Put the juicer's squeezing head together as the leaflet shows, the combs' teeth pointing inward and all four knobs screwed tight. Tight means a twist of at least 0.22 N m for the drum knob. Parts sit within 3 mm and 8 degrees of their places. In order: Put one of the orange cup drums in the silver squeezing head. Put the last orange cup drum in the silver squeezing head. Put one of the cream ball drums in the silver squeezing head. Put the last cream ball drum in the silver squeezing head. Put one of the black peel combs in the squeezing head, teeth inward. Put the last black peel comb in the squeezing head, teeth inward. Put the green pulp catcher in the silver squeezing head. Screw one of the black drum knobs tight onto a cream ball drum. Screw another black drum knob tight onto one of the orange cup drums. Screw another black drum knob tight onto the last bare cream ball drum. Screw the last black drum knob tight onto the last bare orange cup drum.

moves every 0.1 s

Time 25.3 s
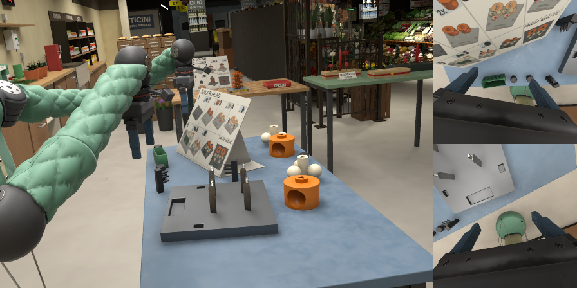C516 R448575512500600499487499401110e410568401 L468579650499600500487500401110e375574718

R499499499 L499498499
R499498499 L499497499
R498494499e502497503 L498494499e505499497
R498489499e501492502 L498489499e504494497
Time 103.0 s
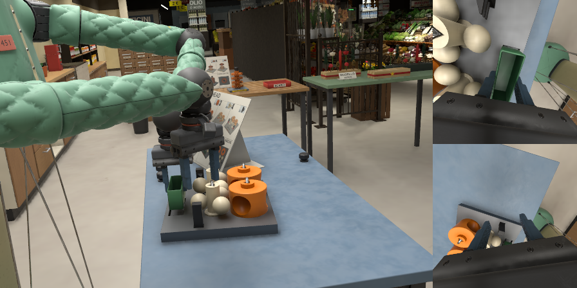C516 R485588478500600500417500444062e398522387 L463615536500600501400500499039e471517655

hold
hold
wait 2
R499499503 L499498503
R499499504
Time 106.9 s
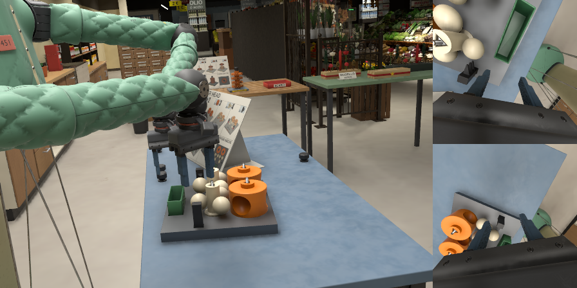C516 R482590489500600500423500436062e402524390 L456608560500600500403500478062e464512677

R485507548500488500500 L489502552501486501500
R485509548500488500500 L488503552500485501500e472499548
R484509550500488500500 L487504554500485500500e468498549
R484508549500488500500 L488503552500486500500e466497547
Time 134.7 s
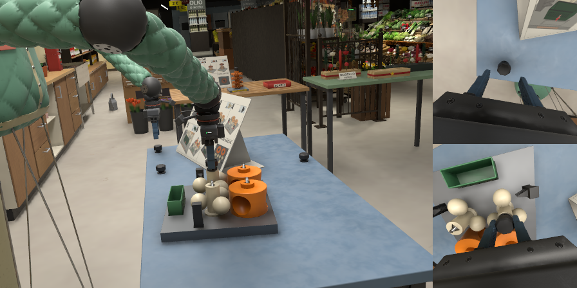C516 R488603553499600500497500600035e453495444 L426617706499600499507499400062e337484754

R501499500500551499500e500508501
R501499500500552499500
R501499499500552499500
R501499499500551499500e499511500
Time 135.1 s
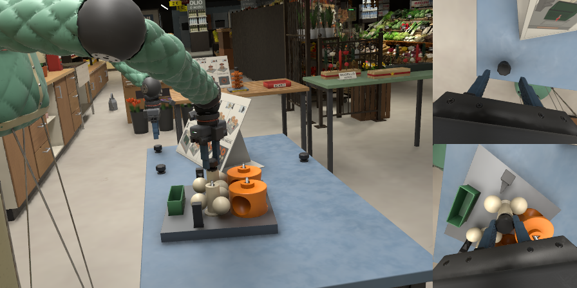C516 R488603553500600500568500573035e452499442 L426617706499600499507499400062e337484754

R501499499500552499500
R501499499500549499500e500509502
R500499499501530500500
R500499499501510500500
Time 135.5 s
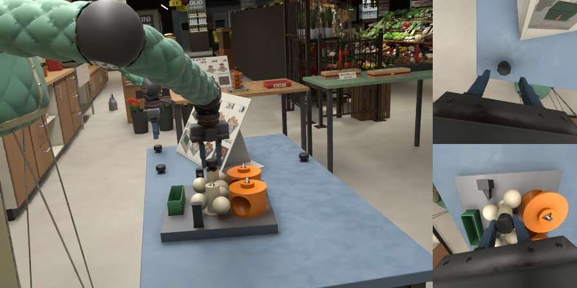C516 R488603553500600501599500517035e451501441 L426617706499600499507499400062e337484754

hold
hold
R500499499500499499515
R500499499500499499511
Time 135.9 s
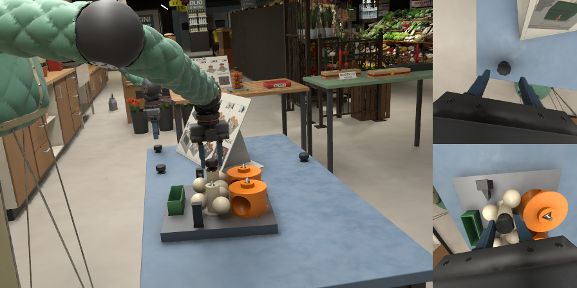C516 R489603553501600500599499516049e451502441 L426617706499600499507499400062e337484754

R500499499500500500500
hold
R498499499500496500500
R498499499500478500500
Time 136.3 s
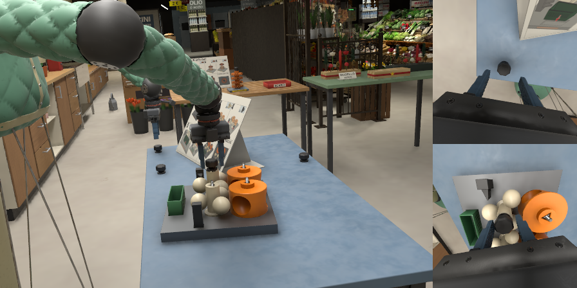C516 R489603553500600500598500518046e451502441 L426617706499600499507499400062e337484754

R499498499500459500500e504495507
R499498500500450499500
R499499500500448499500e505492509
R499499499500449500500
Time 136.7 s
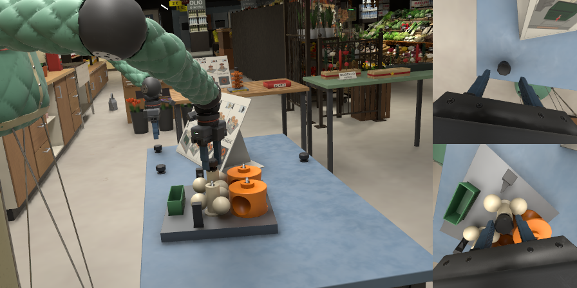C516 R489603553500600500555499583046e452498443 L426617706499600499507499400062e337484754

R499498499500449500500
R498499498500449500500e504496508
R499498498500449500500
R499497499500449500500
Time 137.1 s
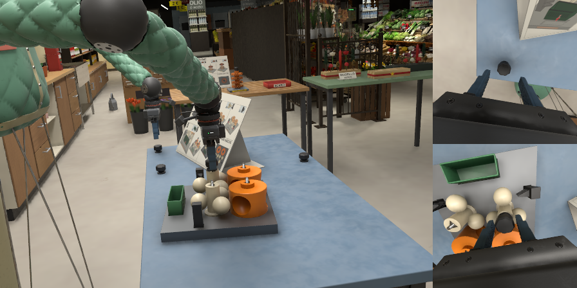C516 R489603553500600500481500598046e453495444 L426617706499600499507499400062e337484754

R499498500500448500500e504495508
R499499500501449500500
R498499499500449500500
R498499498500449500500e504496509
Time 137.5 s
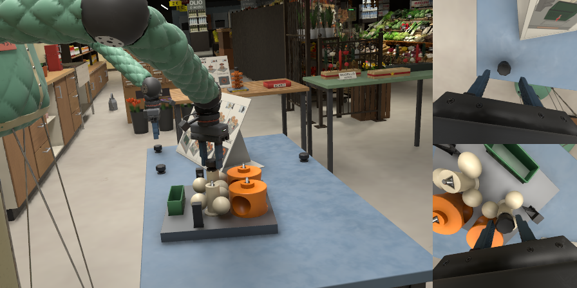C516 R489603553499600500417500556046e454492445 L426617706499600499507499400062e337484754

R499499499500448500500
R499498499500448500500
R499499499500449500500e503499507
R499498499501449500500
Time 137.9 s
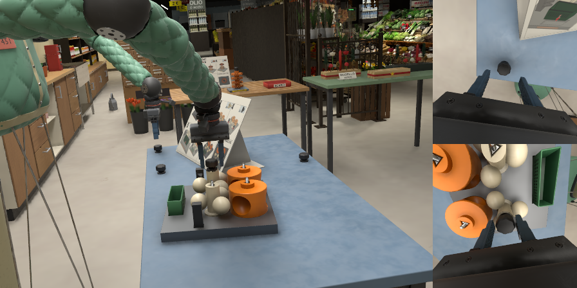C516 R489603553499600500402499481046e454489446 L426617706499600499507499400062e338484754

R499498499501448500500e503496506
R498499499500449500500 Le504506500
R498498499500449500500
R499498499500448500500
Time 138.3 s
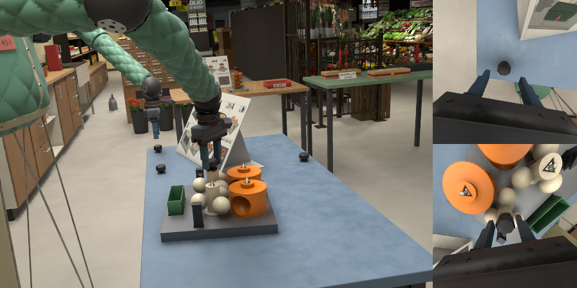C516 R489603553500600500445500417046e455486447 L426617706499600499507499400062e337484754

R499500499500450500500
R499498499500449500500e503500507
R499498499500452500500
R499498500500470499500
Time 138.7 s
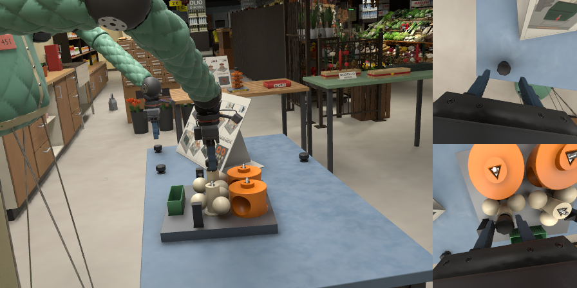C516 R489603553500600499513499401046e455485448 L426617706499600499507499400062e337484754

hold
R499499499500499500500
hold
hold
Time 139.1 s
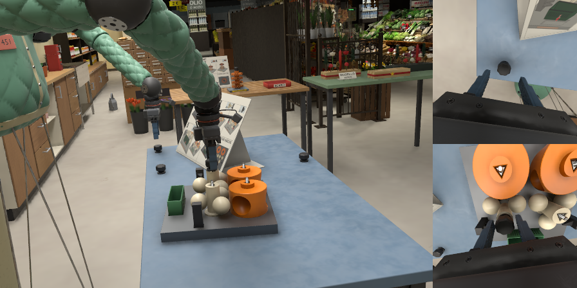C516 R489603553500600499516499401046e455485448 L426617706499600499507499400062e337484754

R499498499500500500460
R498498499500500500460
R498498499500500500462
hold
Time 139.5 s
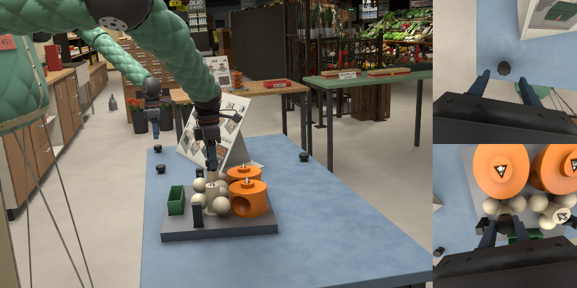C516 R489603553500600499516499401034e455485448 L426617706499600499507499400062e337484754

R499498499500503500500
R499499499500522500500e502503505
R499499499500541500500
R499499499500549500500
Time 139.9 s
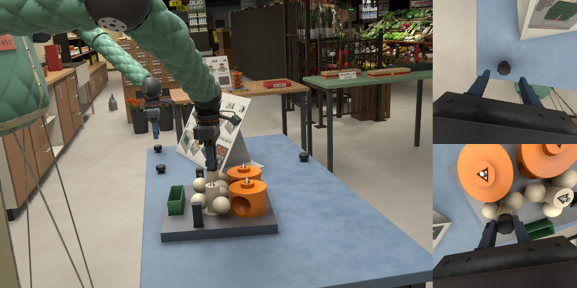C516 R489603553500600499475499403034e455486448 L426617706499600499507499400062e337484754

R499499500500551500500e501507502
R499499500500552500500
R499499500500551500500
R499499500500551500500e501506502
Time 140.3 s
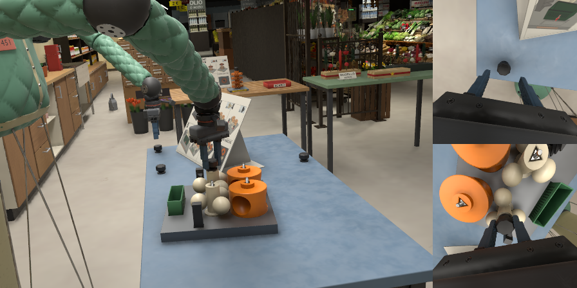C516 R489603552499600500414499449034e454488447 L426617705499600499507499400062e337484754

R500499500500552500500
R500499500500551500500
R500499500500550500500
R500499500500551500500e501508503
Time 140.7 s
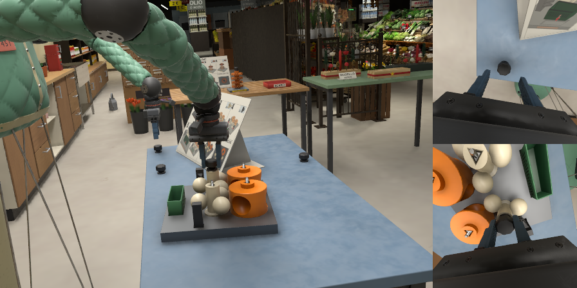C516 R489604552499600500403499524034e454490445 L426617706499600499507499400062e337485754

R500499500500551500500
R501499500500551500500
R501498500500551500500e501508503
R501499500500552500500
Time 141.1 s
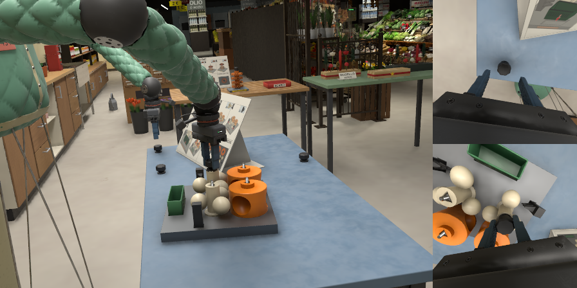C516 R488604552499600500448499585034e453493445 L426617706499600499507499400062e337484754

R501499500500551499500 L499499499
R501499500500551499500e501510504 L499506499500499500500
R502499500500551499500 L500513500501498499500
R502499499500551500500e501507503 L500519501501497499500
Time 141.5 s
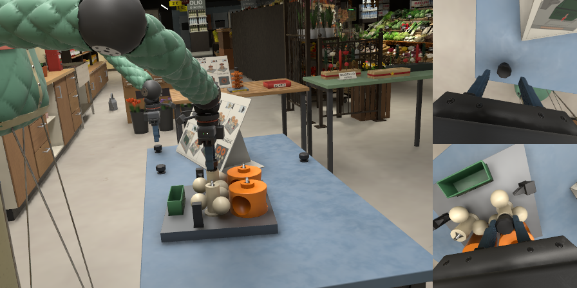C516 R488604553499600501522499597034e453496443 L426621706500600500509500400062e340484754

R501498499500552500500 L500522501500497500500
R501498499500552499500 L499521500
R501498498499551499500 L499516499
R501498498499551500500e500509502 L498511499
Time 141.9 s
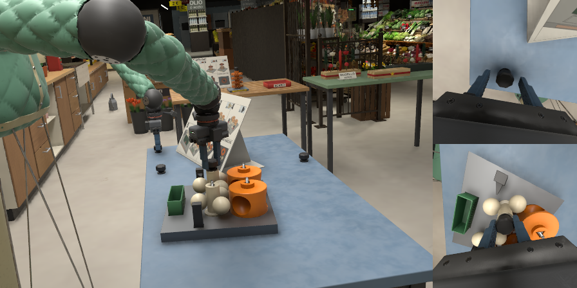C516 R488604553500600501585500553034e452499442 L426630706500600500511500401062e347487754

R501499498500547500500 L498506499
R501499498500530500500
L499499499
hold
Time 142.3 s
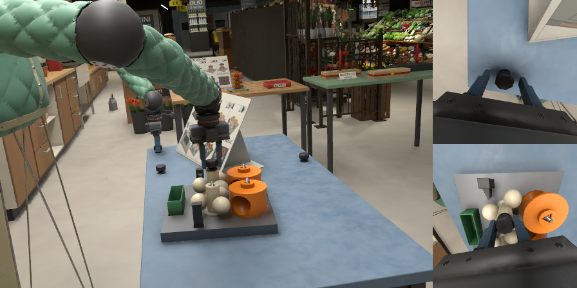C516 R488604553500600501598500521036e451502441 L426632706500600500511500401062e349488754

hold
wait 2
R500499499500501499527 L499498499500500500460
L499498499500500500460
L499498499500500500460
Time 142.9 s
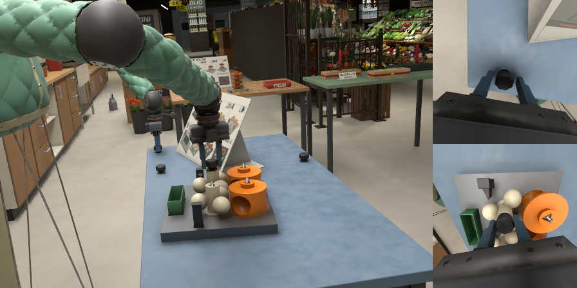C516 R489604553500600500598500520048e451502441 L426632706500600500511500401039e349488754

L499499499500500500460
L498499499500500500466
hold
R498491499 L500492496
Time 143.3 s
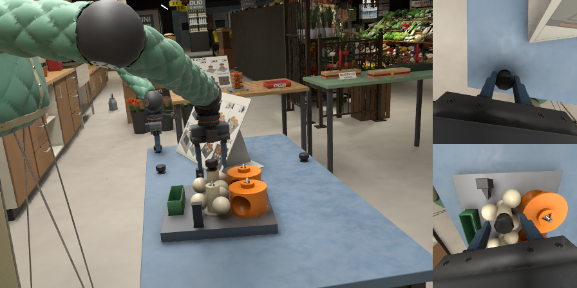C516 R489604553501600500598499520062e451502441 L426632706499600500511500401034e349488754

R498479499500499500500 L503481490500498500500
R491474494500491500500 L509476479501495500500
R480476486500478500500e495481487 L517480463500492500500
R471483480500468500500e492483483 L523485453500490500500
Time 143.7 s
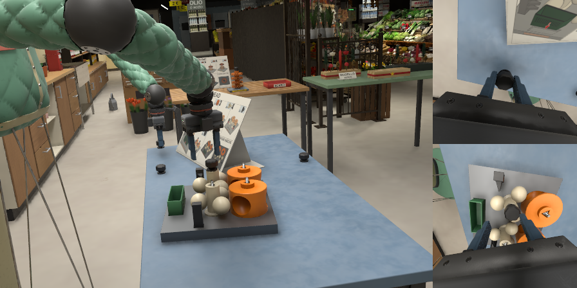C516 R483594549501600501591499542062e449495436 L432623694500600500521500402034e351488754

R468489479500463500500e491486483 L525488451500490500500
R466493479500461500500 L524489452500490500500
R466493479500461500500 L524488453500490499500
R465494478499461500500 L523489453500490499500
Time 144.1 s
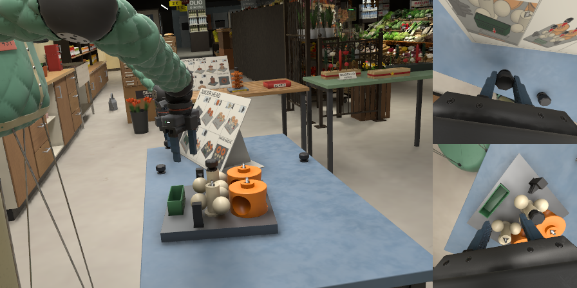C516 R471591541501600501558499581062e444489426 L442619676500600500534500406034e369493751

R465494477499460500500e488488482 L523489451500489500500
R467494477500460500500e488485484 L524489452500489500500
R467494477500460501500 L527489452499490500500e555509480
R470495480500465501500 L526489452499490500500e556508476
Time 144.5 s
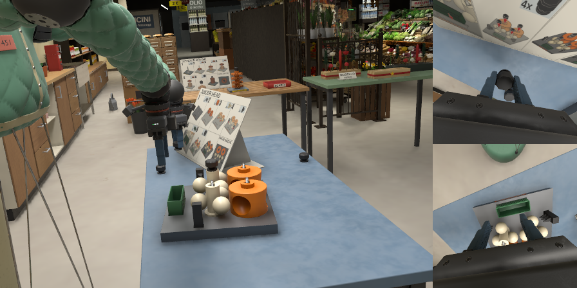C516 R455589529500600501494499600062e437482417 L456614653500600499550500414034e390498745

R475496484500472500500 L525487451500489499500
R482498489500480500500 L523488453500489500500
R488498493500488500500 L525488453500490500500
R493498497500494500500 L526489453500490500500
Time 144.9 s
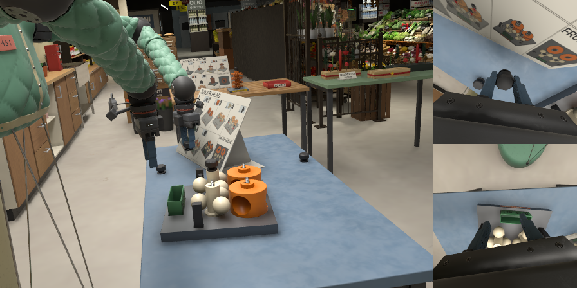C516 R448588525500600501468499595062e433480412 L467610632500600500564500423034e412502735

L525489452500489499500e549506465
L525488451500489499500e548505463
L525487451500490500500e545506462
L525487451500490500500e543507460
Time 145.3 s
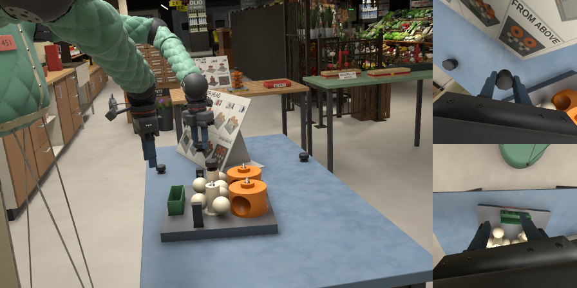C516 R448588525500600501467499594062e433480412 L480605611499600500576500435034e431504721

L525487451499489499500e540505459
R498499499 L524489453499489499500e537506458
L523489454500490500500e535506458
L524488453500490500500e534505456
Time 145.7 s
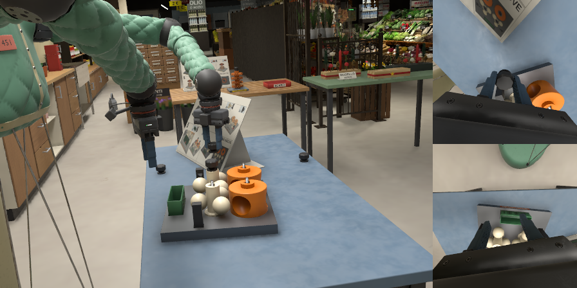C516 R448588525500600501467499594062e433480412 L491601591499600500585500448034e447505704

L523489453500490499500
L524489452500489499500
L525488451500489499500
L524489455500490499500e525504453
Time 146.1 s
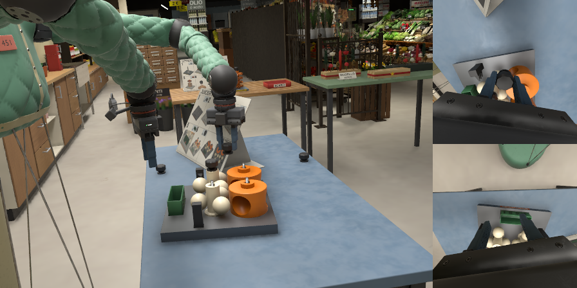C516 R448588525500600501467499594062e433480412 L502597572500600500592500461034e460507686

L521491462500492499500e521502457
L517494468499493500500e516502465
L512497475499495500500e512506470
L508499482500496499500
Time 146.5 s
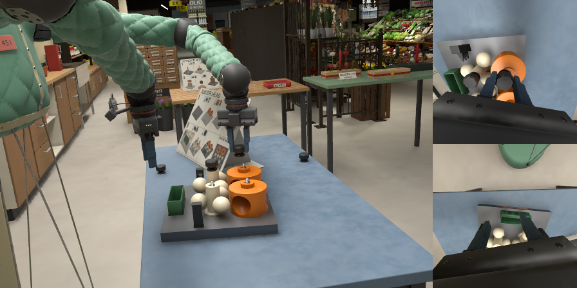C516 R448588525500600501467499594062e433480412 L510595558500600500596500471034e467507672

L505500488500497499500
L503499492500498500500
L502498496500499500500
L500500498
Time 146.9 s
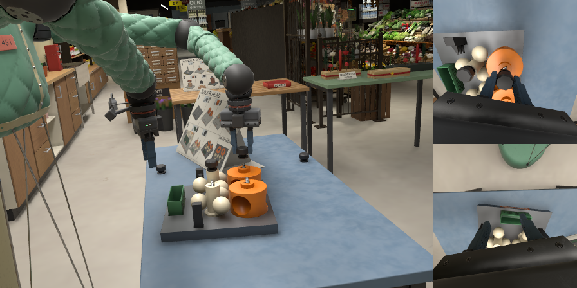C516 R448588525500600501467499594062e433480412 L512595554500600500597500474034e469508668

L499502500
L499503500
L499502500
L498502500
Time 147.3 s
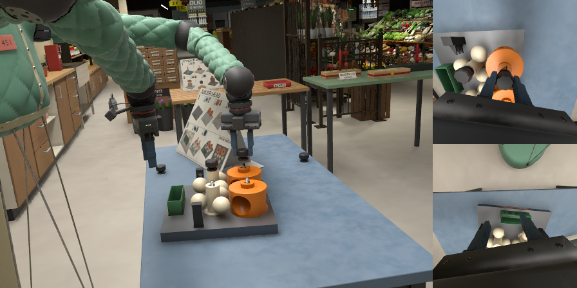C516 R448588525500600501467499594062e433480412 L512597554500600500597500474034e469509668

L498501500
L499500500
L499500500
hold
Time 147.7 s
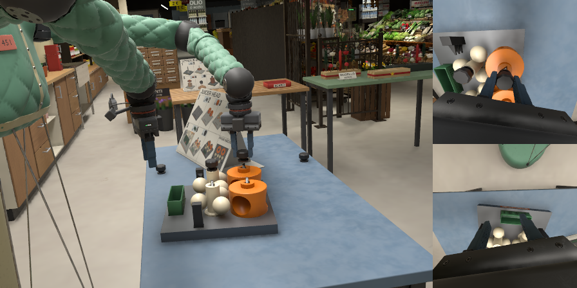C516 R448588525500600501467499594062e433480412 L512598553500600500597500474034e469510668

hold
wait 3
R499499502 L499498502
hold
hold
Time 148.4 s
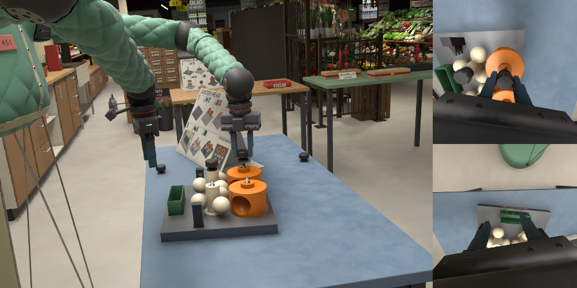C516 R448588525500600501467499594062e434480412 L512598554500600500597500474034e468510668

hold
L499500501
L499501502
L499502502
L498502501
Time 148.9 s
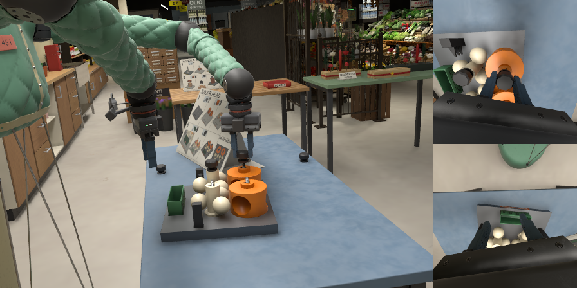C516 R448588525500600501467499594062e434480412 L512599554500600500597500474034e468510668

L498502500
L499503500
L499503500
L499503500
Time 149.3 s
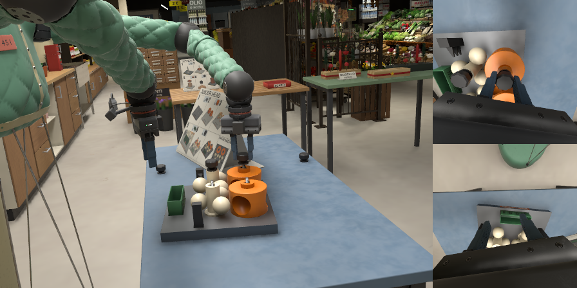C516 R448588525500600501467499594062e434480412 L512601554500600500597500474034e468511668

L499503501
L499503501
L499502501
L499501501
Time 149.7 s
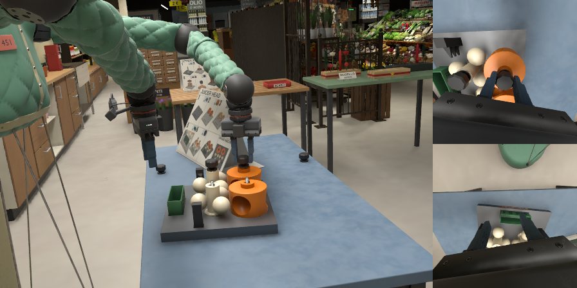C516 R448588525500600501467499594062e434480412 L512603554500600500597500474034e468512668

hold
hold
L499500501500522500500e504497491
L499500501500545500500
L499500501500555500500e504495492
